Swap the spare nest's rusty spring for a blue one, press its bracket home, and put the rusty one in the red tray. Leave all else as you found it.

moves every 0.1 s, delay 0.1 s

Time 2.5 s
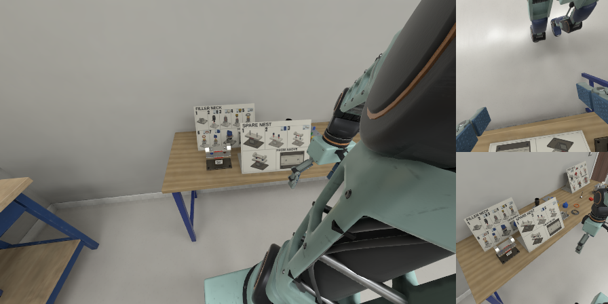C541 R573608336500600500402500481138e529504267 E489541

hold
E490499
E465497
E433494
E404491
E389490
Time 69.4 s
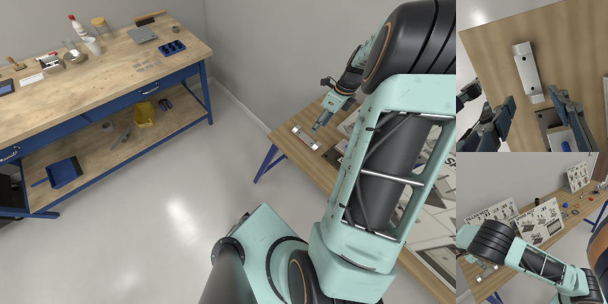C563 R602641354505600493579501561061e555528296 E549563

R496525503503500502500
R496526503
R498525502502500501500
R499524500503500502500
R500521500
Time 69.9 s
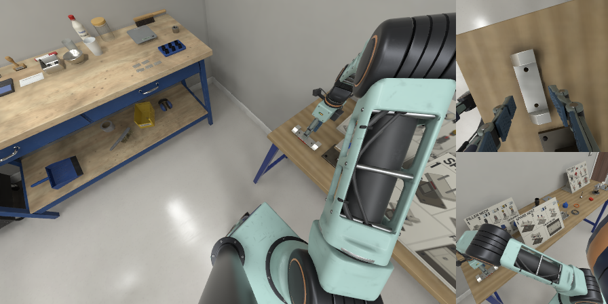C563 R600655355502600497579500561061e558533299 E549563

R500520500502500501500
R499518501502500501500
R500515500
R500509500501500501500
hold
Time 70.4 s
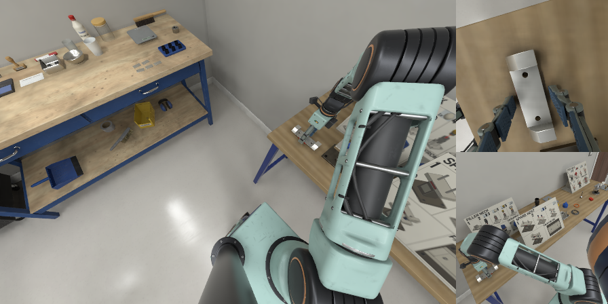C563 R600665355500600500579500561061e561537302 E549563

hold
hold
R500500500500500500471
hold
hold
hold
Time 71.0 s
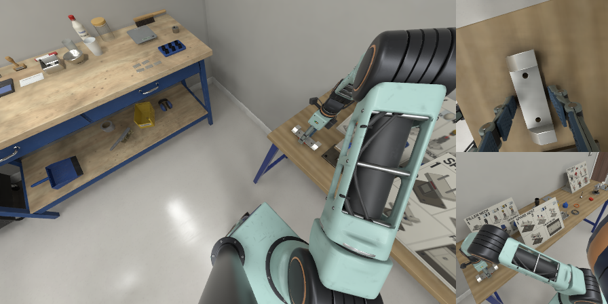C563 R600665355499600500579501561054e562537302 E549563

hold
hold
hold
hold
R500493500
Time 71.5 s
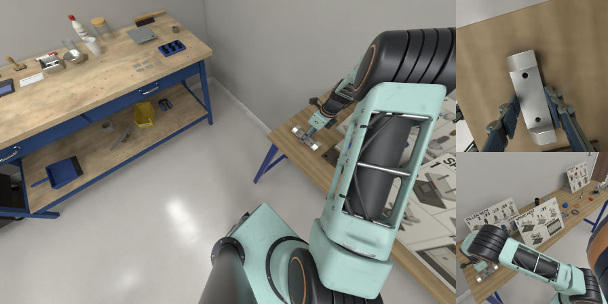C563 R600665355499600500579500561044e562537302 E549563

R500486500
R500480500
R500478500
R501476500
R500476499
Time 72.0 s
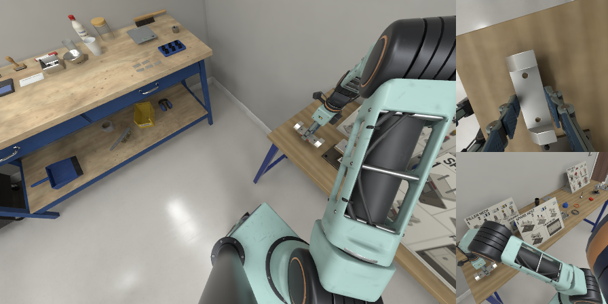C563 R600656355499600500579500561044e560533299 E549563

R501473499
R501471499
R503469499
R505469498
R507473496
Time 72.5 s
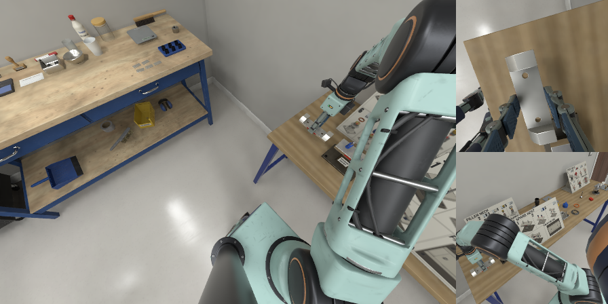C563 R601641355499600500579500561044e558526294 E549563

R509476495
R512480492
R517482488
R522485484
R526486480
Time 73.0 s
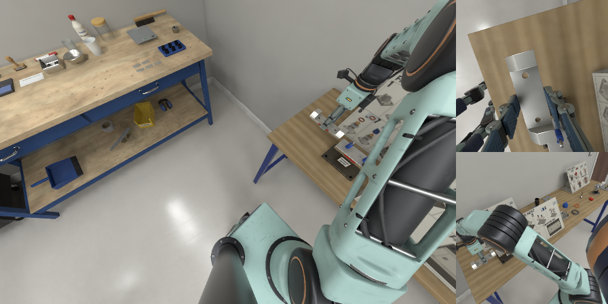C563 R608629350499600500579500561044e560521288 E549563

R525490479
R525493479
R523497480
R522499480
R520499481
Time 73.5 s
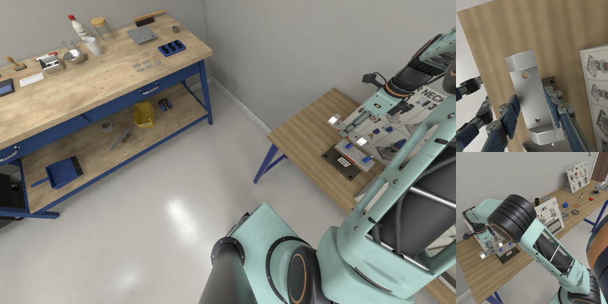C563 R621626339499600500579501561044e565518283 E549563

R519500481
R518501483500500499500
R517501484
R516501484
R515501485
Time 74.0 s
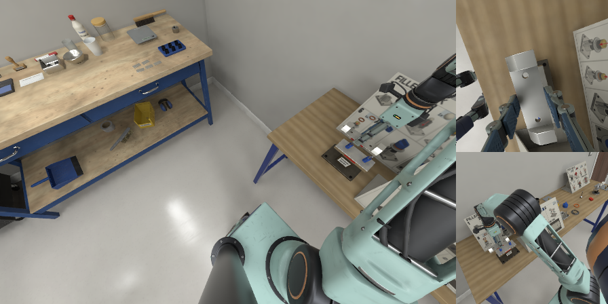C563 R631626329500600500579500561044e570518280 E549563

R513501486
R511502488
R507501493
hold
hold
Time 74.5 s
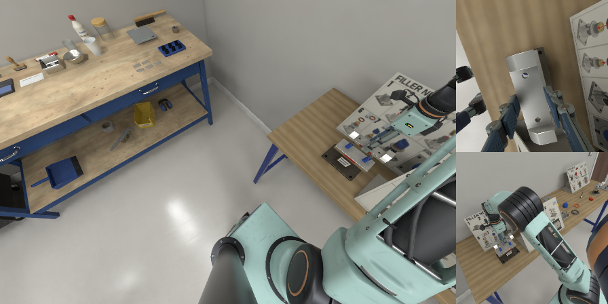C563 R637628323500600500579500561044e573518278 E549563

hold
R500502500
R500505500
R500506500
R500506500
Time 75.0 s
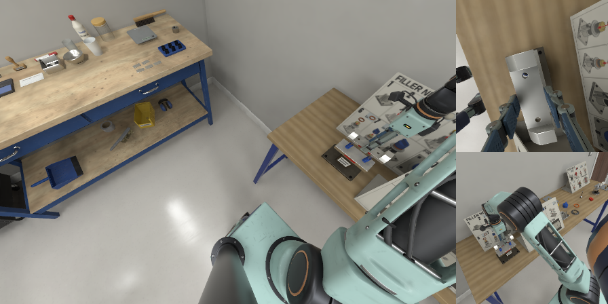C563 R637629323500600500579500561044e573518279 E549563

R499506500
R499506500
R500505500
R500503499
R500502499
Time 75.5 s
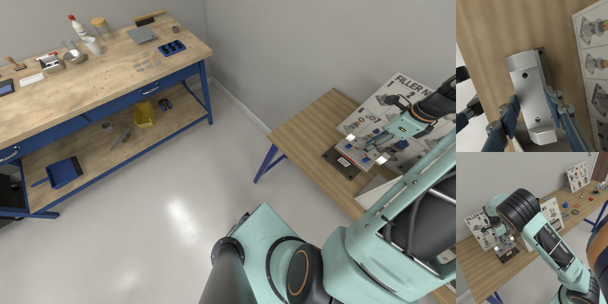C563 R637633323500600500579500561044e574519280 E549563

R500502500
R500503500
R500503500
R500502500
R500502500
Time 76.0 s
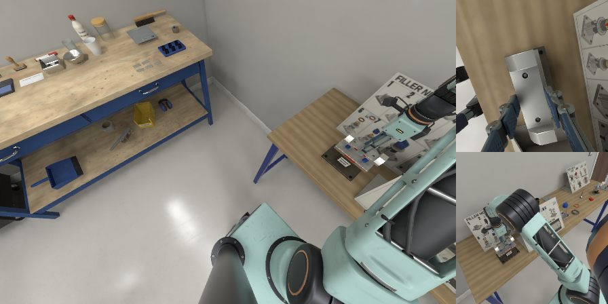C563 R637634323500600500579500561044e574520280 E549563

R500503500
R500503500
R500502500
R500501500
hold
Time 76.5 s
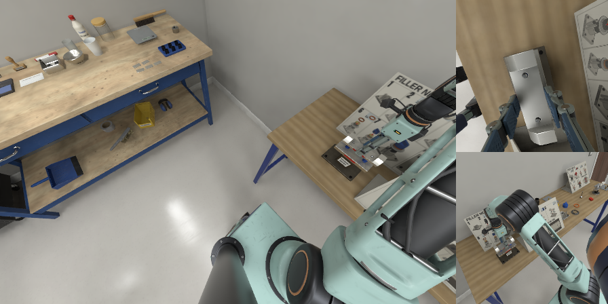C563 R637636323500600500579500561044e575521281 E549563

hold
R499501500
R499502499
R499503499
hold
R499504500
R499505500
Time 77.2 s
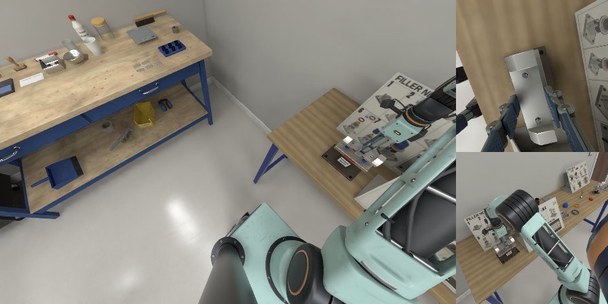C563 R637636323499600500579500561044e575521281 E549563

R499506500
R499507500
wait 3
R499505500
R499503500
R499502500
R499500500
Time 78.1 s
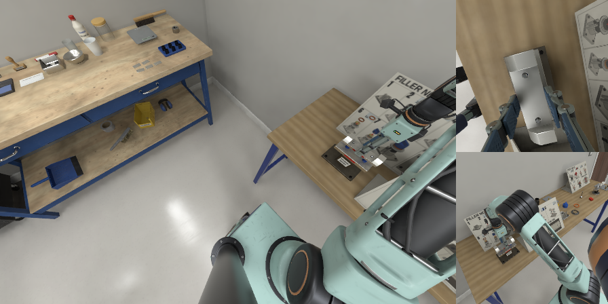C563 R637636323499600500579500561044e575521281 E549563

R499499500
R499498500
hold
R499497500
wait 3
R499498500500500500536
hold
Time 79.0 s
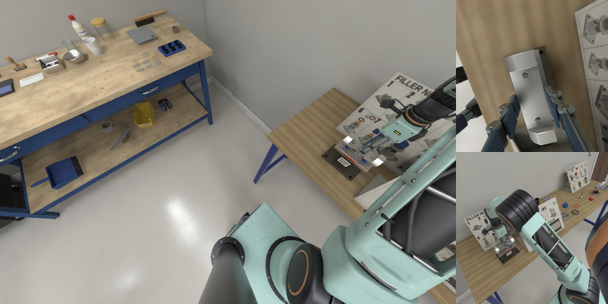C563 R637636323499600500579500561044e575521281 E549563

hold
R500499500
hold
hold
hold
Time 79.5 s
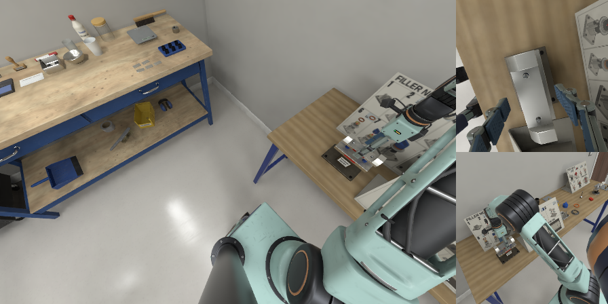C563 R637636323499600500579500561080e575520281 E549563

hold
R501492500500500500505
R501482500500500500512
R500476500
R499474500500500500510
R499471499
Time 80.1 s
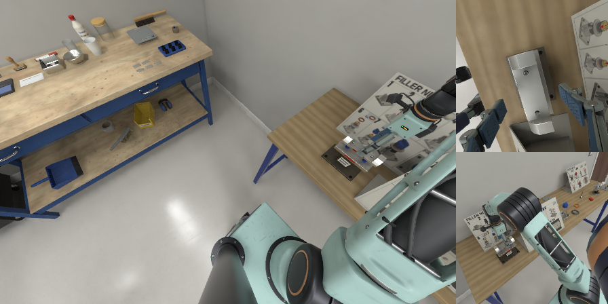C563 R637629323500600500579500561092e573518279 E549563

R499469499500500500511
R499468498
R498467498500500500512
R497466497
R494468495499500501512
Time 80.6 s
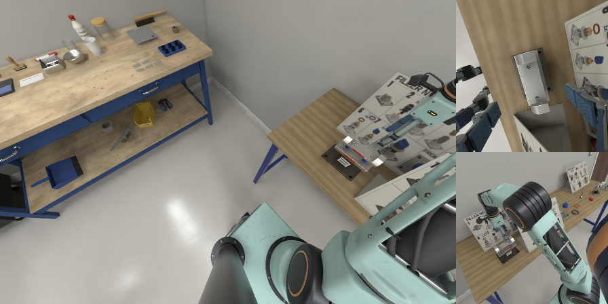C563 R636614322500600501579500561111e569513273 E549563

R493469494
R491471492500500500510
R491474491
R490476491500500500507
R491479493
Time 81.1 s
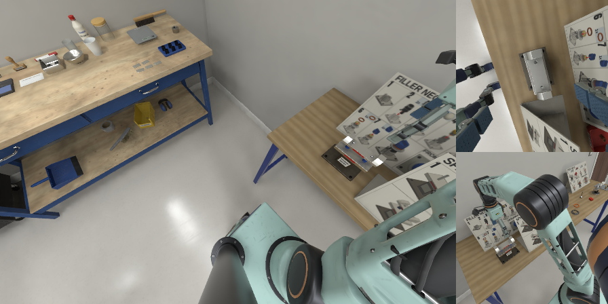C563 R633597319500600501579499561133e564508265 E549563

R493483494
R496491497499500501500
hold
hold
R500500500
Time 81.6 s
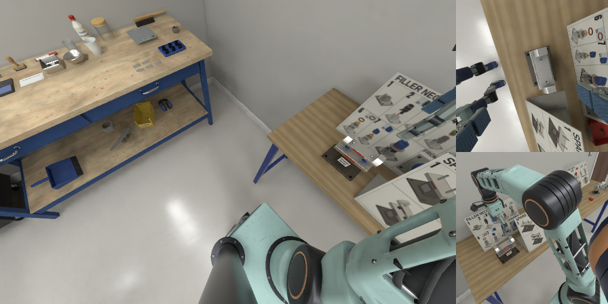C563 R629588316500600500579500561138e562505261 E549563

hold
hold
hold
hold
hold
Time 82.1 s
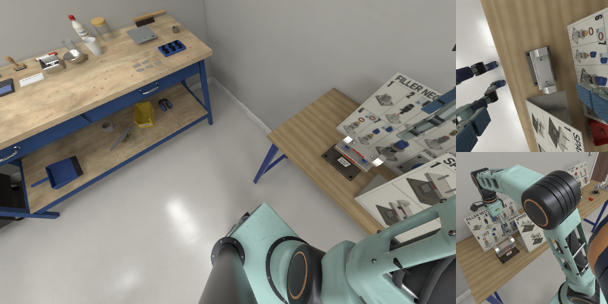C563 R629588316499600500579500561138e562505261 E549563

hold
hold
hold
hold
hold
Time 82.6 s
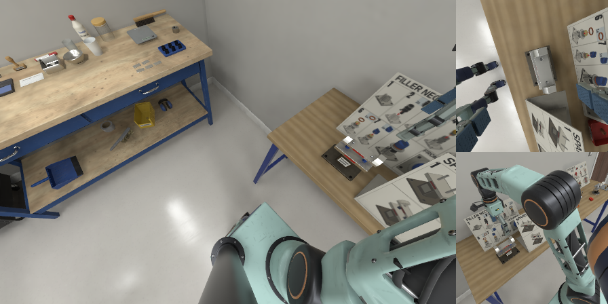C563 R629588316499600500579500561138e562505262 E549563

done
